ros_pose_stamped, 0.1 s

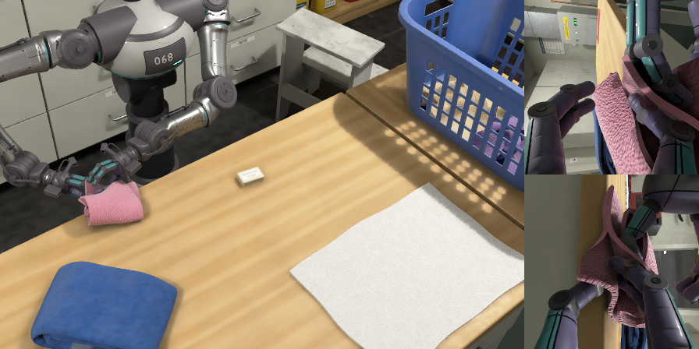R 270 -286 8, 79 60 -13, 11 8 99, 0, tips 0 -5 96, 8 3 98, -8 5 98. L 289 -289 50, 24 -96 -15, -4 15 -99, 25, tips 0 18 96, 8 -18 97, -8 -17 97. Camera 1234 -649 1076, -53 46 -71, 61 79 5
right_pose: {position: {x: 0.2699, y: -0.2859, z: 0.0085}, orientation: {x: 0.335, y: 0.674, z: 0.589, w: 0.293}}
right_gripper: {position: 0.0000}
right_thumb: {thumb_x: 0.0000, thumb_y: -0.0054, thumb_z: 0.0965}
right_index: {index_x: 0.0076, index_y: 0.0032, index_z: 0.0978}
right_middle: {middle_x: -0.0076, middle_y: 0.0049, middle_z: 0.0978}
left_pose: {position: {x: 0.2892, y: -0.2890, z: 0.0495}, orientation: {x: -0.092, y: 0.753, z: -0.647, w: 0.079}}
left_gripper: {position: 0.0245}
left_thumb: {thumb_x: 0.0000, thumb_y: 0.0184, thumb_z: 0.0962}
left_index: {index_x: 0.0076, index_y: -0.0176, index_z: 0.0965}
left_middle: {middle_x: -0.0076, middle_y: -0.0172, middle_z: 0.0965}

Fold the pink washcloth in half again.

right_pose: {position: {x: 0.2699, y: -0.2860, z: 0.0082}, orientation: {x: 0.336, y: 0.674, z: 0.589, w: 0.292}}
right_thumb: {thumb_x: 0.0000, thumb_y: 0.0126, thumb_z: 0.0858}
right_index: {index_x: 0.0076, index_y: -0.0116, index_z: 0.0896}
right_middle: {middle_x: -0.0076, middle_y: -0.0103, middle_z: 0.0896}
left_pose: {position: {x: 0.2865, y: -0.2836, z: 0.0482}, orientation: {x: -0.092, y: 0.753, z: -0.647, w: 0.079}}
left_gripper: {position: 0.0242}
left_thumb: {thumb_x: 0.0000, thumb_y: 0.0183, thumb_z: 0.0957}
left_index: {index_x: 0.0076, index_y: -0.0173, index_z: 0.0965}
left_middle: {middle_x: -0.0076, middle_y: -0.0176, middle_z: 0.0965}
